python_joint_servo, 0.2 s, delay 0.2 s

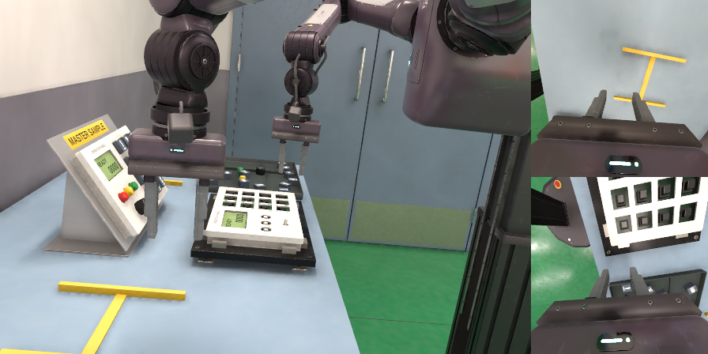R joints 107 44 -125 127 -64 -4 -107, 355 -167 104, 0 1 -100, 100 9 0, 38. L joints 115 69 -125 103 -76 6 -133, 444 383 150, 0 0 -100, 97 26 0, 46. Torso joints 777. Base. Camera 263 893 378, 14 -95 -27, -98 -17 9
right.servo_j([1.871, 0.762, -2.187, 2.216, -1.109, -0.067, -1.862])
right.gripper.move(0.038)
left.servo_j([2.008, 1.202, -2.190, 1.794, -1.332, 0.102, -2.321])
left.gripper.move(0.046)
torso.move(0.777)
base.move(0.000, 0.000, 0.000)

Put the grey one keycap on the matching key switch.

right.servo_j([1.790, 1.011, -2.180, 2.113, -1.142, -0.113, -2.266])
left.servo_j([2.005, 1.201, -2.191, 1.792, -1.328, 0.101, -2.321])
torso.move(0.779)
